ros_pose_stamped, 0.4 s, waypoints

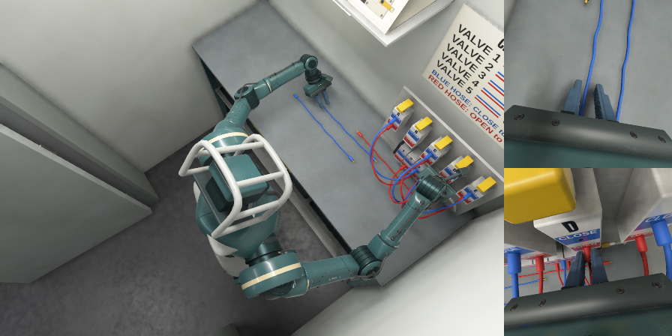R 687 -121 233, 58 14 -80, 25 -97 1, 11. L 520 405 31, 14 -57 -81, -97 -25 0, 22. Base. Camera 104 -274 1393, 1 36 -93, 93 -34 -12
right_pose: {position: {x: 0.6868, y: -0.1212, z: 0.2330}, orientation: {x: -0.942, y: -0.121, z: -0.312, w: 0.036}}
right_gripper: {position: 0.0114}
left_pose: {position: {x: 0.5196, y: 0.4049, z: 0.0315}, orientation: {x: 0.752, y: -0.583, z: 0.242, w: 0.189}}
left_gripper: {position: 0.0215}
base: {forward: 0.0000, left: 0.0000, turn_left: 0.000}

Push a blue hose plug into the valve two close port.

right_pose: {position: {x: 0.6845, y: -0.1210, z: 0.2332}, orientation: {x: -0.942, y: -0.123, z: -0.309, w: 0.036}}
right_gripper: {position: 0.0005}
left_pose: {position: {x: 0.5538, y: 0.2587, z: 0.0520}, orientation: {x: 0.754, y: -0.579, z: 0.245, w: 0.190}}
base: {forward: 0.0002, left: 0.0000, turn_left: 0.000}
